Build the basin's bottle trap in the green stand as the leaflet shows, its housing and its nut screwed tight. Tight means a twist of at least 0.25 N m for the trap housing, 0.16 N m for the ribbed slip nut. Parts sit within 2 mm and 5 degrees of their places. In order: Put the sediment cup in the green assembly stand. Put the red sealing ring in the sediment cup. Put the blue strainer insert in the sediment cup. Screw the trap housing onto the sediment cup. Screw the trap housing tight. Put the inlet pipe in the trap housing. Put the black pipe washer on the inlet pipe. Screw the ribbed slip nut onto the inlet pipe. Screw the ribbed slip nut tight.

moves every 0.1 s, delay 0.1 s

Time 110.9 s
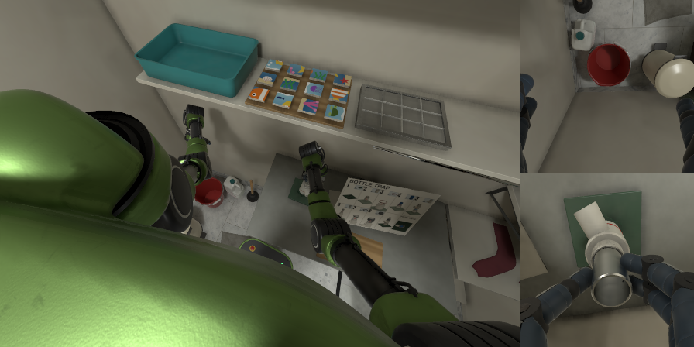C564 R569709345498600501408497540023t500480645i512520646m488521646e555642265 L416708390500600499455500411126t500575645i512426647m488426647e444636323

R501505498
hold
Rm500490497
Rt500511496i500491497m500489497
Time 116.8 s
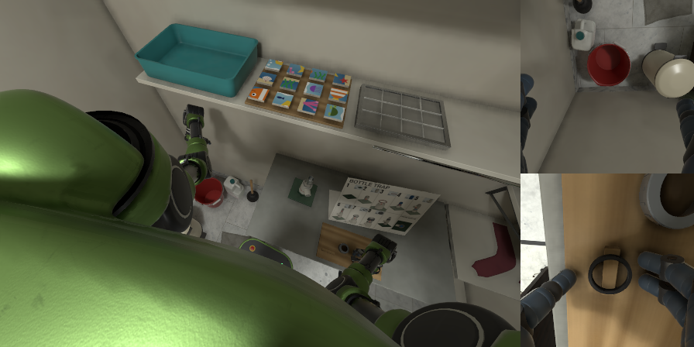C564 R626751247500600503517497598057t500462645i512536646m488537646e564655223 L415708390500600499455500411126t500575645i512426647m488426647e444635324

Rt500512500i500488500m500488500
hold
Rt500512500i500489500m500488500
Rt500502500i500499500m500499500
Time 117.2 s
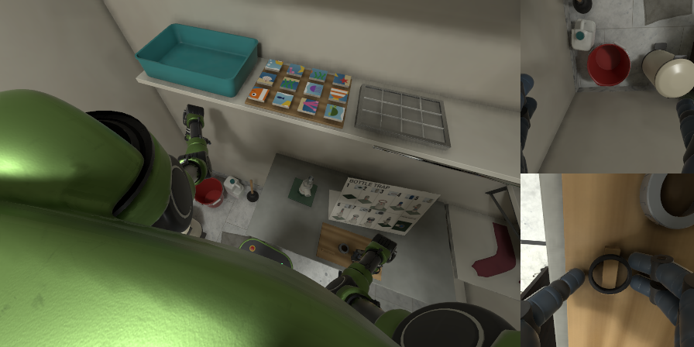C564 R626751247500600503517497598038t500472645i512526646m488527647e564655223 L415708390500600499455500411126t500575645i512426647m488426647e444635324

Rt500505499i500497500m500497499
Rt500509497i500494498m500494498
Rt500510497i500492498m500492498
Rt500510497i500492498m500491498
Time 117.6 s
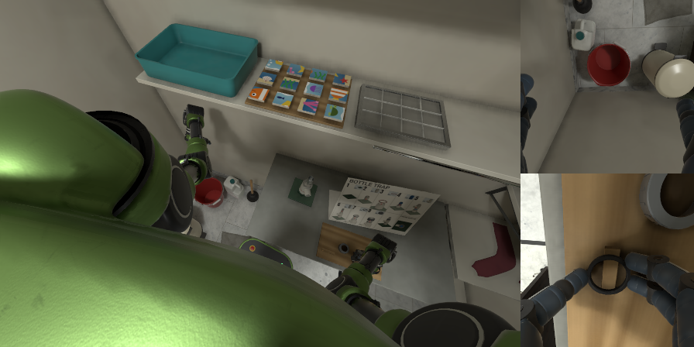C564 R626751247500600503517497598033t500475645i512524646m488525646e564655223 L415708390500600499455500411126t500575645i512426647m488426647e444635324

Rt500509498
hold
hold
R498491502500498500500
R496482506500494500500
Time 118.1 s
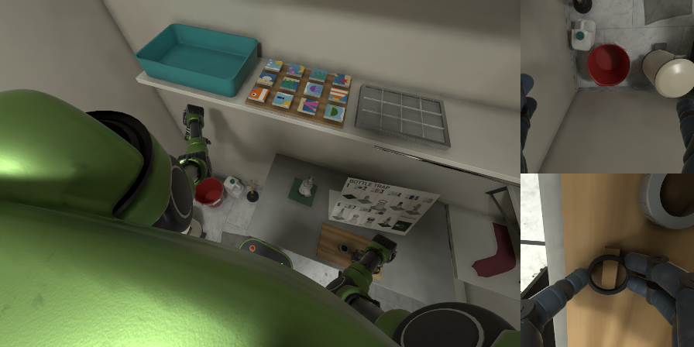C564 R626751247500600503517497598032t500475645i512524646m488524646e564655222 L415707390500600499455500411126t500575645i512426647m488426647e444635324

R492475513500488500500
R488472519500483500500
R485471525500480500500
R483471528500478500500
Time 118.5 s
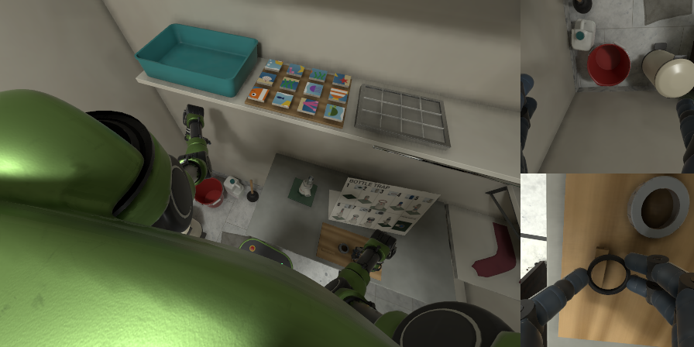C564 R623743252500600502502498600032t500475645i512524646m488524646e558655220 L415707390500600499455499411126t500575645i512426647m488426647e443635324

R481472531500478500500
R480473533501477500500
R480473534501477501500
R479474536501477501500
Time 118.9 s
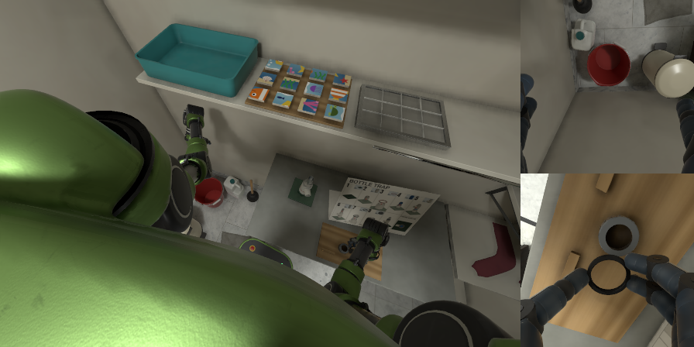C564 R616733264500600502476498597032t500475645i512524646m488524646e556655217 L415708390500600499455499411126t500575645i512426647m488426647e444635324

R477474538500477501500
R476474540500477500500
R475473542501477500500
R473473545501477501500
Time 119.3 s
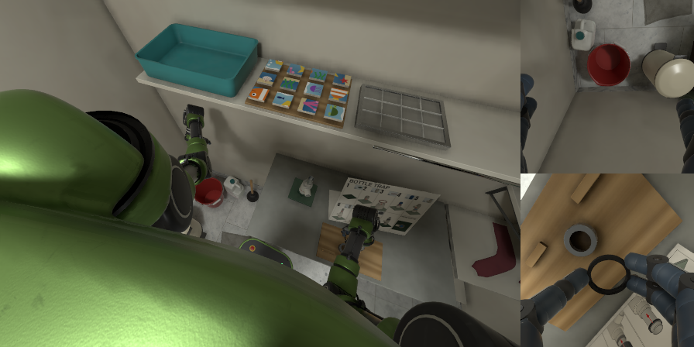C564 R610725275499600502453498588032t500475645i512524646m488524646e556655218 L415707390500600499455500411126t500575645i512426647m488426647e444635324

R472472547501478501500
R471472549500479501500
R470473550500480501500
R470473551501481501500
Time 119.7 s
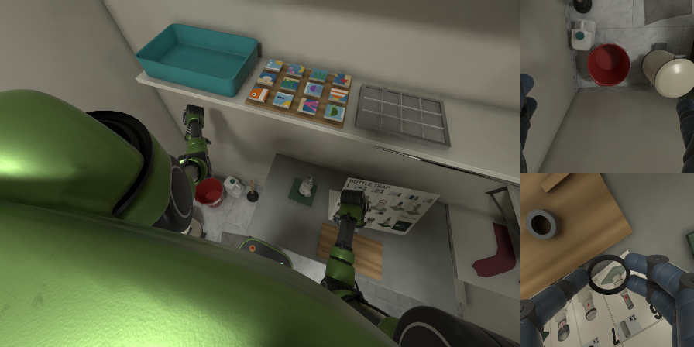C564 R600715292498600501431498573032t500475645i512524646m488524646e558655223 L415708390500600499455499411126t500575645i512426647m488426647e444635324

R470474551501483501500
R470475552501484500500
R469477552500486500500
R468478552500488500500
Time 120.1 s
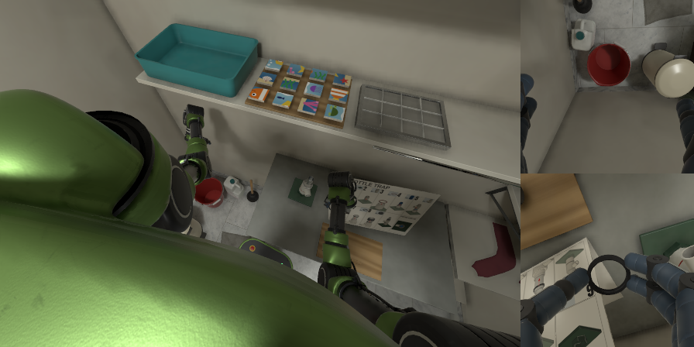C564 R590707310498600501417498556032t500475645i512524646m488524646e559653234 L415708390500600499455499411126t500575645i512426647m488426647e444635323

R468480553500490501500
R469482553501492501500
R469487552501494501500
R471492549501496500500
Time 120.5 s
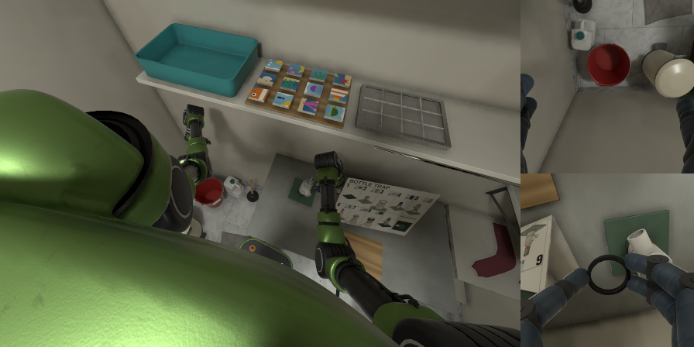C564 R579700329498600500411498545032t500475645i512524646m488524646e558649250 L416708390500600499455499411126t500575645i512426647m488426647e444636323

R476502539501497500500
R483509528501497501500
R491510514500498501500
hold
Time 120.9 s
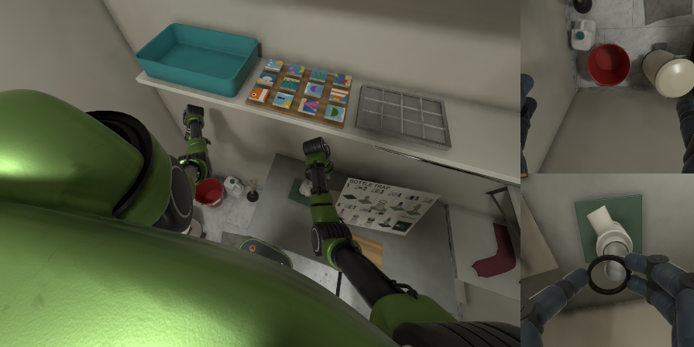C564 R570700343498600501409498541032t500475645i512524646m488524646e556643263 L416708390500600499455499411126t500575645i512426647m488426647e444636323

hold
R501500498501500500500
hold
hold
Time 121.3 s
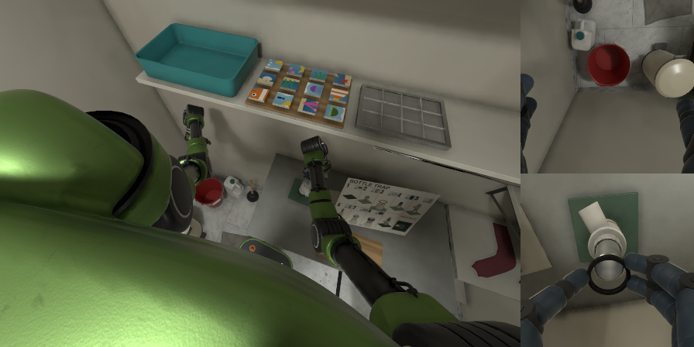C564 R569701345497600501408497540032t500475645i512524646m488524646e555642265 L416708390500600499455500411126t500575645i512426647m488426647e444636323

R499502499
R499504499
R499505498
R500505498
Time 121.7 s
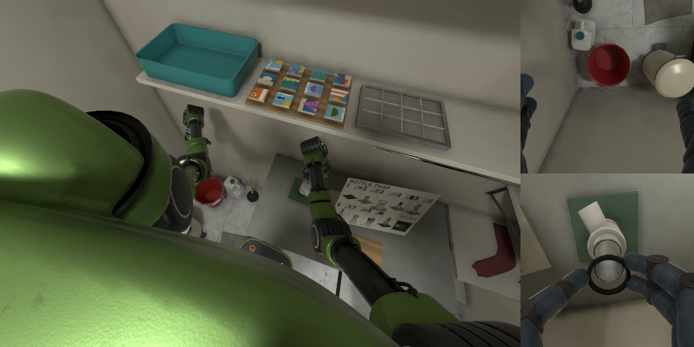C564 R569702345497600501408497540032t500475645i512524646m488524646e555642265 L416708390500600499455500411126t500575645i512426647m488426647e444636323

hold
hold
hold
hold
hold
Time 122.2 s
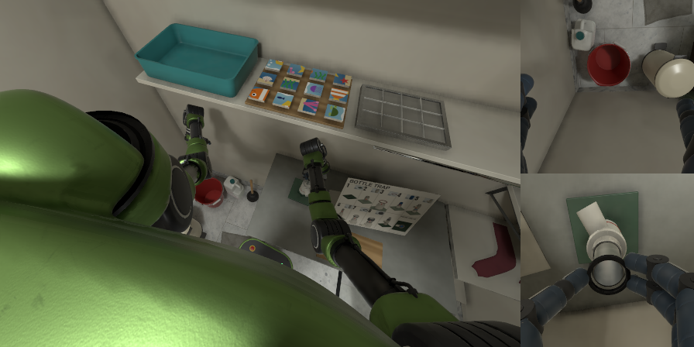C564 R569703345497600501408497540032t500475645i512524646m488524646e555642265 L416708390500600499455500411126t500575645i512426647m488426647e444636323

hold
R501499498
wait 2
R501500498
R500503498
R500505498
R500506498
R501506498
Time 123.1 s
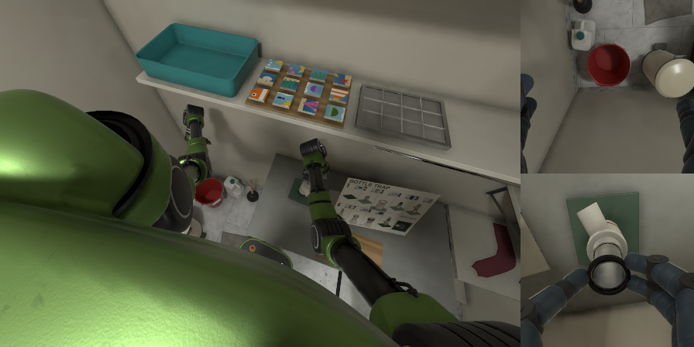C564 R569704345497600501408497540032t500475645i512524646m488524646e555642265 L416708390500600499455500411126t500575645i512426647m488426647e444636323

R501507498
R501507499
R500506499
R500506499
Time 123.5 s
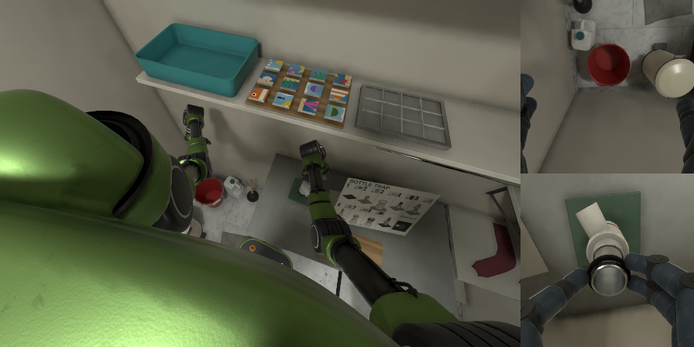C564 R569707345497600501408497540032t500475645i512524646m488524646e555642265 L416708390500600499455500411126t500575645i512426647m488426647e444636323

R500506498
R501507498
R501507498
R501507498
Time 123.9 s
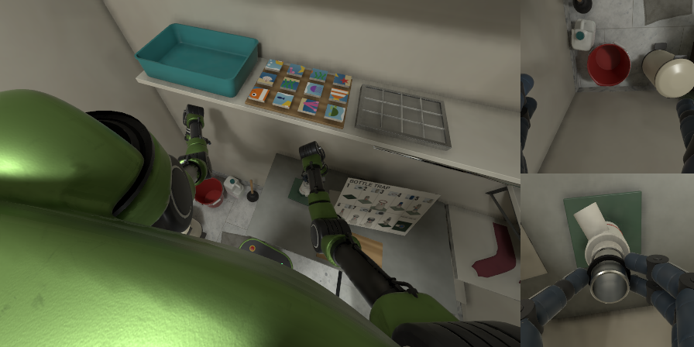C564 R569710345497600501408497540032t500475645i512524646m488524646e555642265 L416708390500600499455500411126t500575645i512426647m488426647e444636323

R500506499
R500506499
R500506499
R501506498
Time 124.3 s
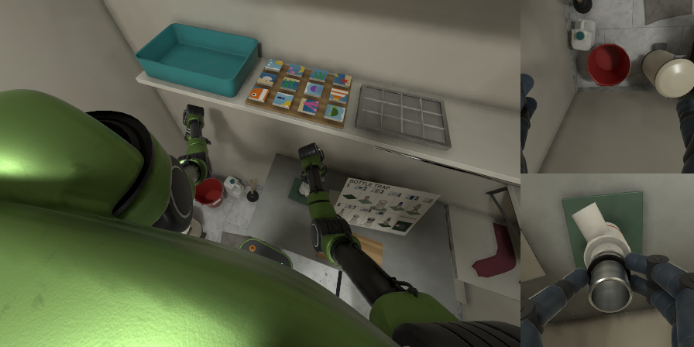C564 R569712345497600501408497540032t500475645i512524646m488524646e555642266 L416708390500600499455500411126t500575645i512426647m488426647e444636323

R501506498
R501507498
R500507498
R500506499
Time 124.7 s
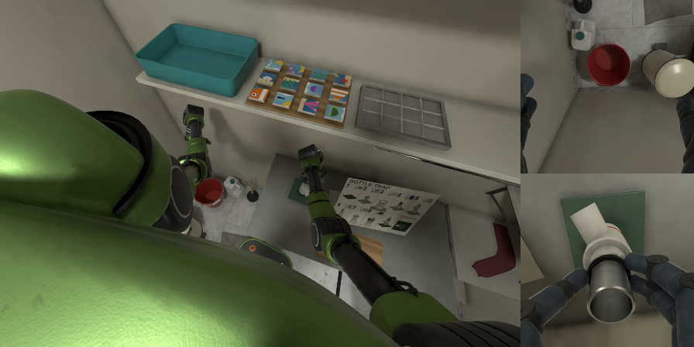C564 R569715345497600501408497540032t500475645i512524646m488524646e555641266 L416708390500600499455500411126t500575645i512426647m488426647e444636323

R500505499
hold
Ri500492498
R501499499
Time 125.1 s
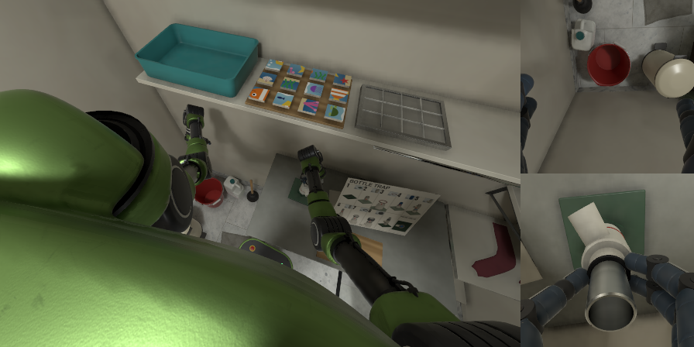C564 R569716345497600501408497540032t500475645i512524646m488524646e555641267 L416708390500600499455500411126t500575645i512426647m488426647e444636323

R501499498
hold
hold
hold
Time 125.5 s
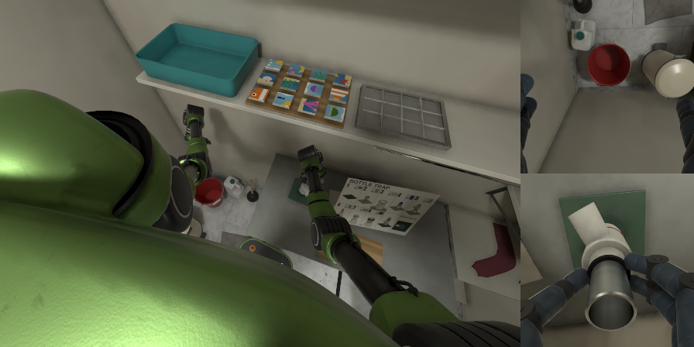C564 R569716345497600501408497540032t500475645i512524646m488524646e555641266 L416708390500600499455499411126t500575645i512426647m488426647e444636323

hold
Rt500507498i500493498m500494499
R501500498500499500500t500503499i500497499m500498499
R501499498t500499500i500501500m500501500
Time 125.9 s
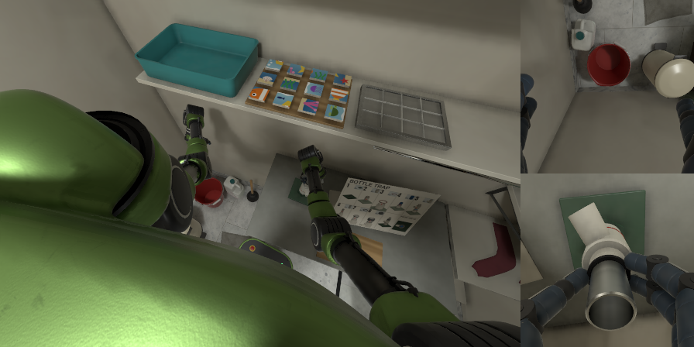C564 R569716345497600501408497540032t500475645i512524646m488524646e555641266 L416708390500600499455500411126t500575645i512426647m488426647e444636323

R501496498t500498500i500502500m500502500
R500487498t500497500i500503500m500503500
R500476499t500496500i500504500m500504500
R500461499t500490500i500510500m500511500
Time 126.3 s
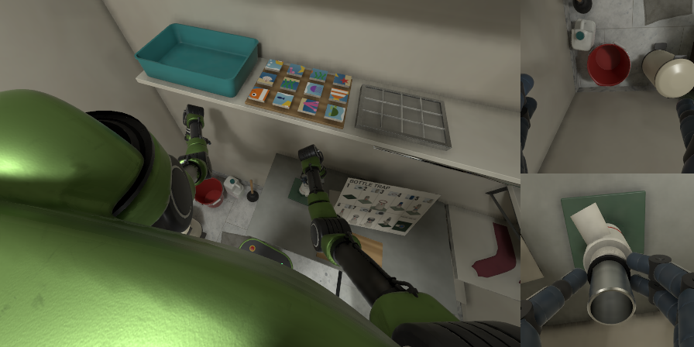C564 R569713345497600501408497539038t500472645i512526646m488527646e555641266 L416708390500600499455499411126t500575645i512426647m488426647e444636323

R502453496500501500500t500496500i500505500m500504500
R509460482t500492500i500509500m500508500
R518474466t500496500i500505500m500504500
R526494453499501500500t500494500i500506500m500506500
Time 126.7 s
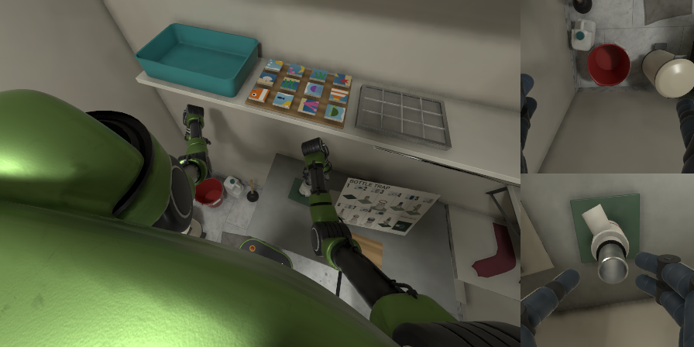C564 R571699340497600501408497540055t500463645i512536646m488536646e556645259 L416708390500600499455499411126t500575645i512426647m488426647e444636323

R529509447
R530520445t500496500i500503500m500503500
R529524446500501500500t500497500i500503500m500503500
R529526447
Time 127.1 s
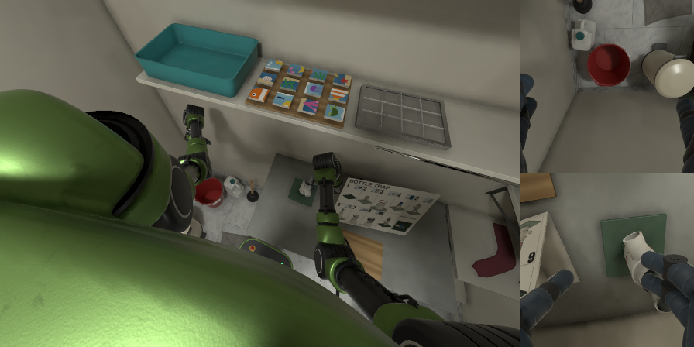C564 R581704323497600501409497541064t500459645i512539646m488540646e558651243 L416707390500600499455500411126t500575645i512426647m488426647e444636323

R528528448t500498500i500503500m500502500
R528529448500501499500
R528530448500502499500
R528530448
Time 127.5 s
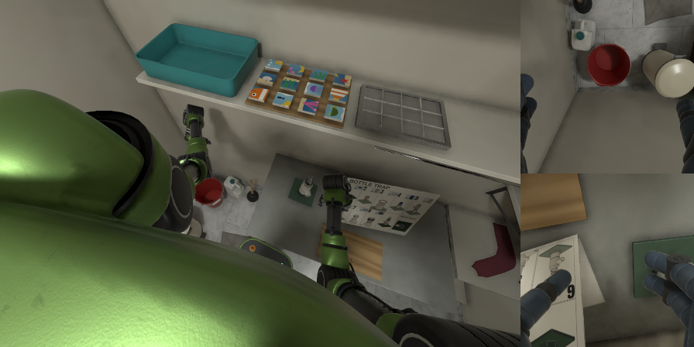C564 R591714305497600501409497542067t500457645i512542646m488541646e558655227 L416708390500600499455500411126t500575645i512426647m488426647e444635323

R527531449
R527531449500501500500
R527532449
R527532449
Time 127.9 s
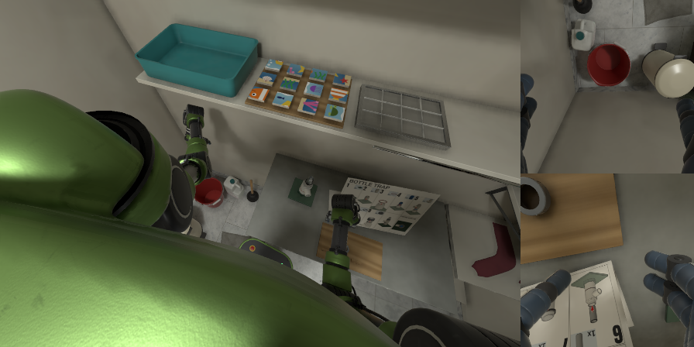C564 R599723290497600501410497543067t500457645i512542646m488541646e556655218 L415707390500600499455500411126t500575645i512426647m488426647e444635324

R527533450500501499500
R526532452500501499500
R524530455
R520526461500501499500
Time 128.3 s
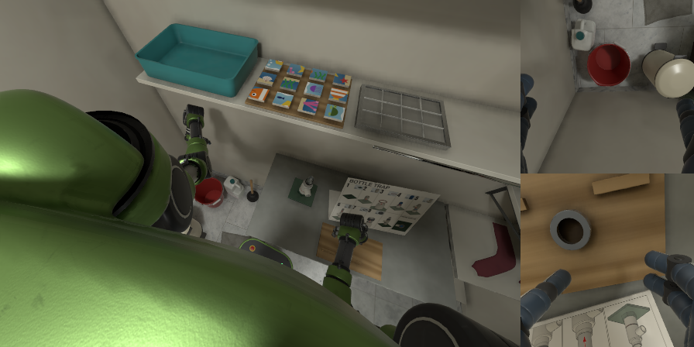C564 R609736272497600501410497544067t500457645i512542646m488541646e550655209 L416708390500600499455500411126t500575645i512426647m488426647e444635324

R516520469
R510512481
R505506490
hold
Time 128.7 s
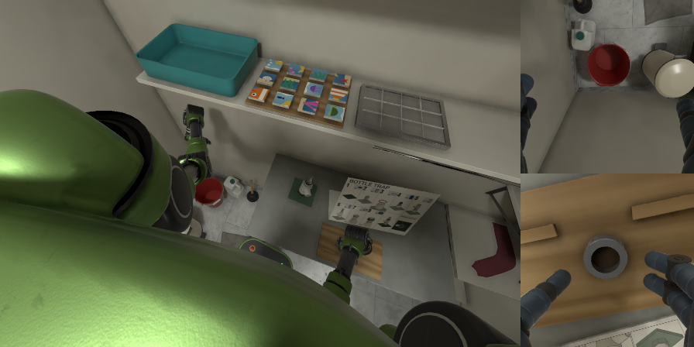C564 R613741264497600501411497545067t500457645i512542646m488541646e548654208 L416708390500600499455500411126t500575645i512426647m488426647e444635324

hold
hold
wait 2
R500504499
R500510498
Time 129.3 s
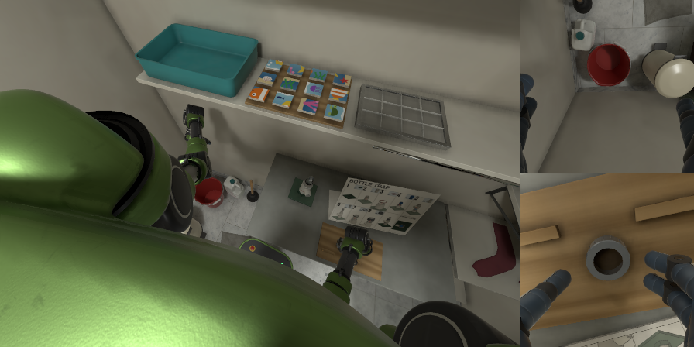C564 R613741264498600501411498545067t500457645i512542646m488541646e548654208 L416708390500600499455500411126t500575645i512426647m488426647e444635324

R501516498
R501520498
R501519498
R500516498
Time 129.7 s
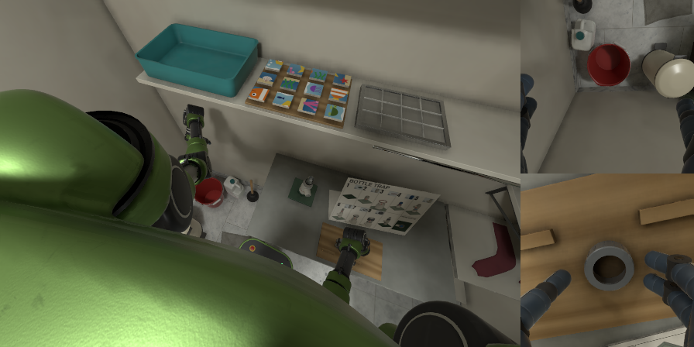C564 R613747264498600501411498545067t500457645i512542646m488541646e549655209 L416708390500600499455500411126t500575645i512426647m488426647e444635324

R500511499
R500507499
hold
hold
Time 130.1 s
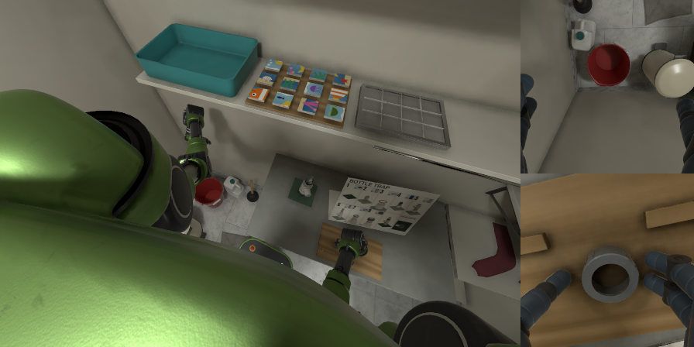C564 R613751263498600501411498545067t500457645i512542646m488541646e550655211 L416708390500600499455500411126t500575645i512426647m488426647e444635324

hold
Rt500509500i500491500m500491500
Rt500512500i500488500m500488500
Rt500512500i500488500m500488500
Rt500512500i500488500m500488500
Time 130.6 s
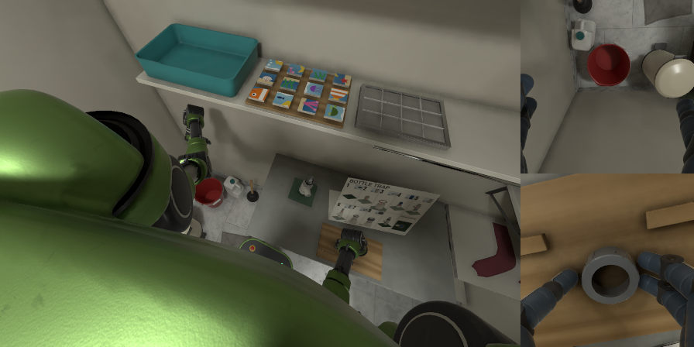C564 R613751263498600501411498545051t500466645i512534646m488533646e550655211 L416708390500600499455500411126t500575645i512426647m488426647e444635324

Rt500502500i500499500m500499500
Rt500506498i500497499m500495499
Rt500513496i500492498m500490497
Rt500515496i500489498m500488497
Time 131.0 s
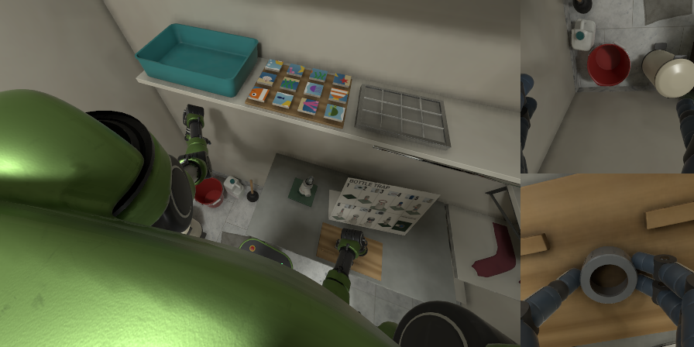C564 R613751263498600501411498545043t500470645i512530646m488530646e550655211 L416708390500600499455500411126t500575645i512426647m488426647e444635324

Rt500516496i500487497m500486497
Rm500486497
hold
Rt500515496
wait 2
R499491501500498500500
R498481504500494500500
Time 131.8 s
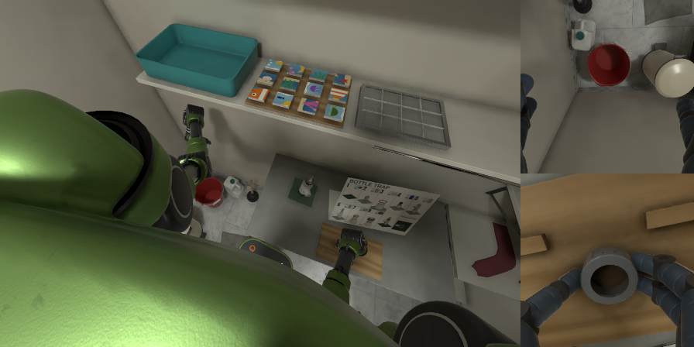C564 R613751263498600501411498545042t500471644i512529646m488530646e550655211 L416708390500600499455500411126t500575645i512426647m488426647e444635324

R494471509500489500500
R491465516500484500500
R487463523500480500500
R485463528500478501500
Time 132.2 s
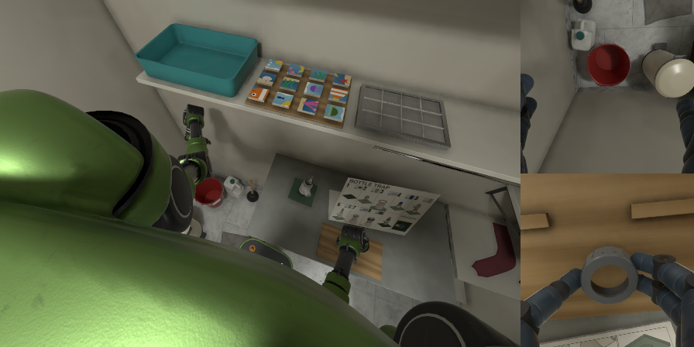C564 R611741267498600500405498532042t500471644i512529646m488530646e548654208 L416708390500600499455500411126t500575645i512426647m488426647e444635324

R483465532500478501500
R482468534500478501500
R481470535501478500500
R480471536501477501500
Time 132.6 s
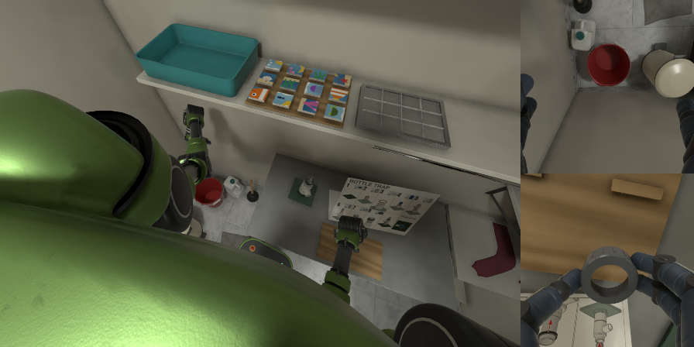C564 R604728280498600499400498503042t500471644i512529646m488530646e550654206 L416708390500600499455499411126t500575645i512426647m488426647e444635324

R480472537501477501500
R480473538500477501500
R480474538500477500500
R479475539500477500500
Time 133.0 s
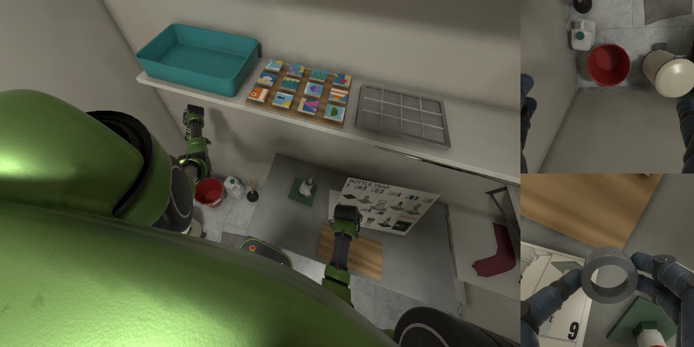C564 R598720292498600499402497479042t500471644i512529646m488530646e552654208 L416708390500600499455500411126t500575645i512426647m488426647e444635324

R479476539501478501500
R478477539501478501500
R478477540501478501500
R478478540501477500500
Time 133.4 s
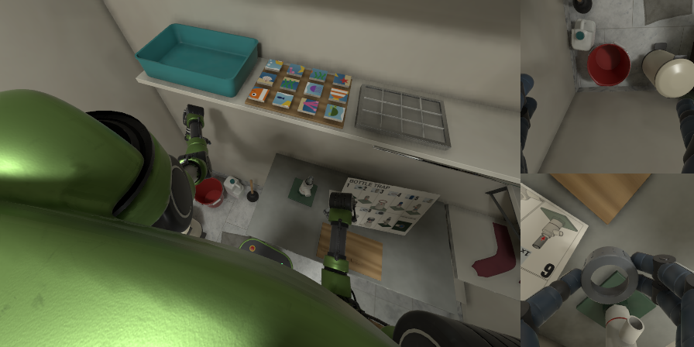C564 R591711306498600498412497453042t500471644i512529646m488530646e555655214 L416708390500600499455499411126t500575645i512426647m488426647e444635323

R478479540500477500500
R478480541500477500500
R478481542500478501500
R478482542501478501500
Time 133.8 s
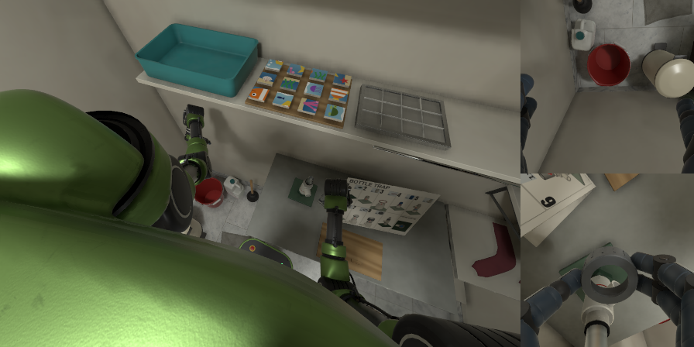C564 R583704321499600497428497431042t500471644i512529646m488530646e557655223 L416708390500600499455500411126t500575645i512426647m488426647e444635323

R478483541501478501500
R478484541501477501500
R478487541500478501500
R479490539501479501500
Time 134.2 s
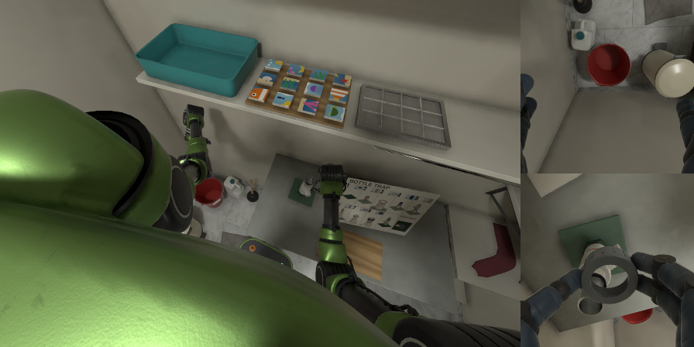C564 R575699335499600497449497414042t500471644i512529646m488530646e558653234 L416708390500600499455499411126t500575645i512426647m488426647e444635323

R482496532501483500500
R487502523501486500500
R492503513
hold
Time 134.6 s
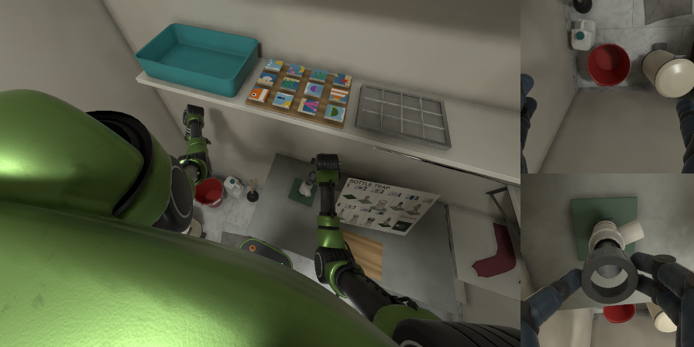C564 R569698347500600497468497405042t500471644i512529646m488530646e558651245 L416708390500600499455499411126t500575645i512426647m488426647e444636323

hold
hold
hold
B499500500
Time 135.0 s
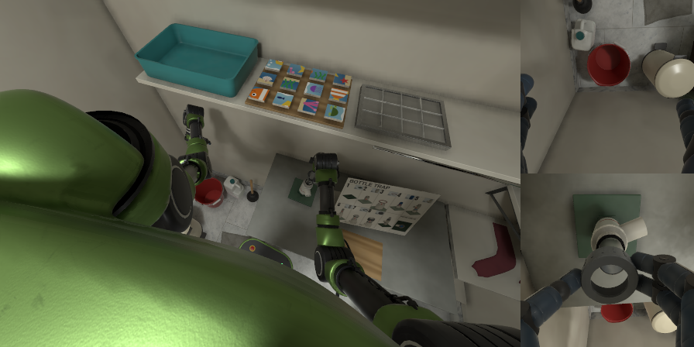C564 R569698347500600497469497405042t500471644i512529646m488530646e558651246 L416708390500600499455500411126t500575645i512426647m488426647e444636323

B496499500
B495498500
hold
hold
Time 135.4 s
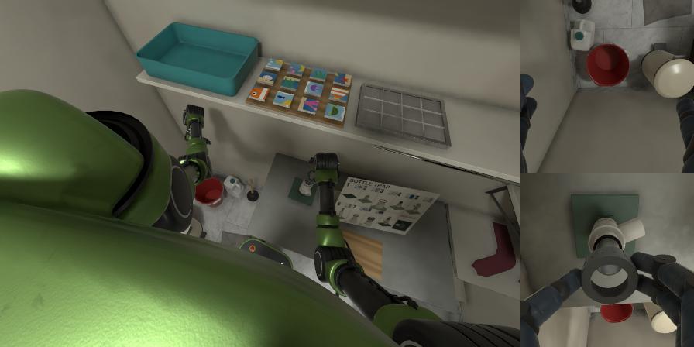C564 R569698347500600497469497405042t500471644i512529646m488530646e558651245 L416708390500600499455499411126t500575645i512426647m488426647e444636323

R501500500
hold
hold
hold
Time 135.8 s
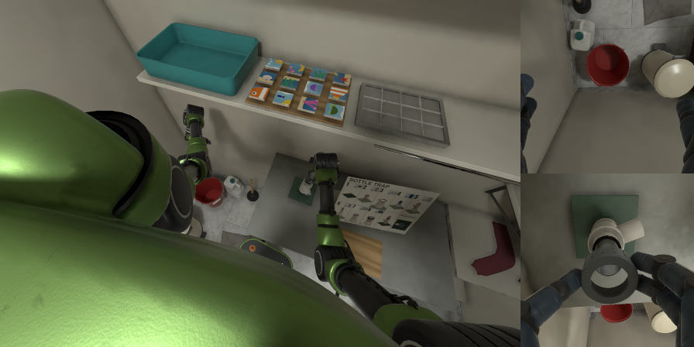C564 R569699347500600497468497405042t500471644i512529646m488530646e558651245 L416708390500600499455499411126t500575645i512426647m488426647e444635323

hold
R501499497
R501501498
R501502498
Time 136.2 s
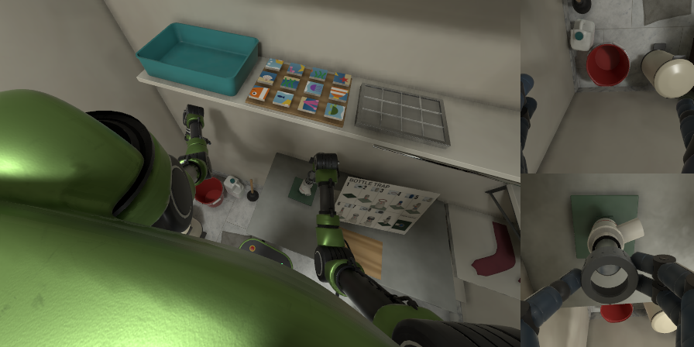C564 R569698347500600498468498405042t500471644i512529646m488530646e558651246 L416707390500600499455500411126t500575645i512426647m488426647e444636323

R501502498
R501501498
hold
hold
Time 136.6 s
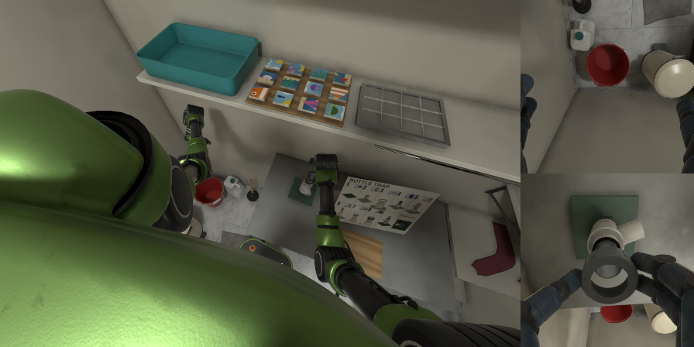C564 R569699347500600497468497405042t500471644i512529646m488530646e558651245 L416708390500600499455499411126t500575645i512426647m488426647e444636323

hold
R501501499
R501502499
R501504499
R501505499
